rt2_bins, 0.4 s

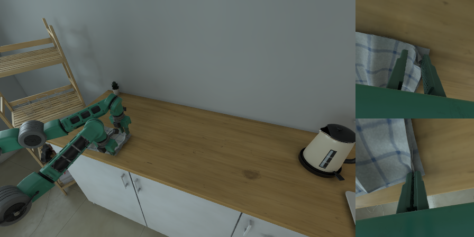R 575 184 865, 15 14 -98, 68 -73 0, 2. L 672 300 887, 7 7 -100, 68 -73 0, 28. Base. Camera 636 -574 1655, 31 71 -63, 90 -43 -3

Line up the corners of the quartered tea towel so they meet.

0 128 128 128 128 128 128 255 126 130 151 128 128 128 145 128 128 128
